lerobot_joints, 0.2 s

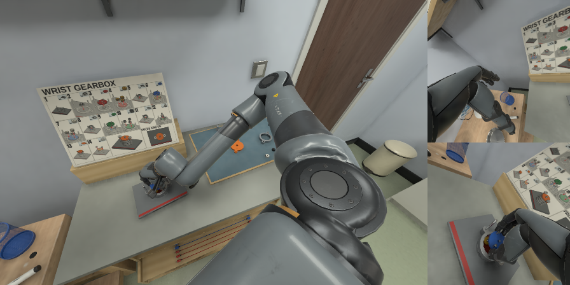R joints 79 64 -108 128 21 -48 90, 492 -55 67, 4 0 -100, 90 43 3, 41, tips 17 17 123, 26 74 125, 6 76 124, -13 42 57. L joints 90 87 -49 111 -96 102 -115, 480 218 432, 0 0 -100, -92 -40 0, 96, tips 17 13 122, 29 -106 123, 6 -107 125, -18 -107 121. Torso joints 724. Base. Head -38 45. Camera 114 -51 601, 55 -44 -71, -62 -78 0
{"right_j1.pos": 79.3, "right_j2.pos": 63.7, "right_j3.pos": -108.4, "right_j4.pos": 128.2, "right_j5.pos": 20.6, "right_j6.pos": -47.7, "right_j7.pos": 89.9, "right_grip.pos": 43, "right_thumb_x.pos": 16.7, "right_thumb_y.pos": 17.2, "right_thumb_z.pos": 123.4, "right_index_x.pos": 26.0, "right_index_y.pos": 74.2, "right_index_z.pos": 124.6, "right_middle_x.pos": 5.6, "right_middle_y.pos": 76.0, "right_middle_z.pos": 124.5, "right_ring_x.pos": -13.5, "right_ring_y.pos": 42.1, "right_ring_z.pos": 56.6, "left_j1.pos": 90.2, "left_j2.pos": 87.4, "left_j3.pos": -48.7, "left_j4.pos": 111.3, "left_j5.pos": -96.2, "left_j6.pos": 102.4, "left_j7.pos": -114.9, "left_grip.pos": 100, "left_thumb_x.pos": 16.9, "left_thumb_y.pos": 12.6, "left_thumb_z.pos": 122.0, "left_index_x.pos": 29.1, "left_index_y.pos": -106.0, "left_index_z.pos": 123.5, "left_middle_x.pos": 5.6, "left_middle_y.pos": -106.9, "left_middle_z.pos": 124.6, "left_ring_x.pos": -18.0, "left_ring_y.pos": -107.0, "left_ring_z.pos": 121.0, "t1.pos": 723.7, "forward.pos": 0.0, "left.pos": 0.0, "turn_left.pos": 0.0, "pan.pos": -38.4, "tilt.pos": 45.0}

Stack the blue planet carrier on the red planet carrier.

{"right_j1.pos": 78.5, "right_j2.pos": 63.3, "right_j3.pos": -108.4, "right_j4.pos": 127.5, "right_j5.pos": 19.7, "right_j6.pos": -47.5, "right_j7.pos": 90.1, "right_grip.pos": 28, "right_thumb_x.pos": 19.1, "right_thumb_y.pos": 42.6, "right_thumb_z.pos": 117.2, "right_index_x.pos": 25.1, "right_index_y.pos": 62.1, "right_index_z.pos": 122.3, "right_middle_x.pos": 5.6, "right_middle_y.pos": 61.5, "right_middle_z.pos": 120.7, "right_ring_x.pos": -13.3, "right_ring_y.pos": 41.8, "right_ring_z.pos": 56.7, "left_j1.pos": 90.1, "left_j2.pos": 87.4, "left_j3.pos": -48.7, "left_j4.pos": 111.3, "left_j5.pos": -96.2, "left_j6.pos": 102.4, "left_j7.pos": -114.9, "left_grip.pos": 100, "left_thumb_x.pos": 16.8, "left_thumb_y.pos": 12.6, "left_thumb_z.pos": 122.0, "left_index_x.pos": 29.1, "left_index_y.pos": -106.0, "left_index_z.pos": 123.5, "left_middle_x.pos": 5.6, "left_middle_y.pos": -106.9, "left_middle_z.pos": 124.6, "left_ring_x.pos": -18.0, "left_ring_y.pos": -107.0, "left_ring_z.pos": 121.0, "t1.pos": 723.7, "forward.pos": 0.0, "left.pos": 0.0, "turn_left.pos": 0.0, "pan.pos": -38.4, "tilt.pos": 45.0}
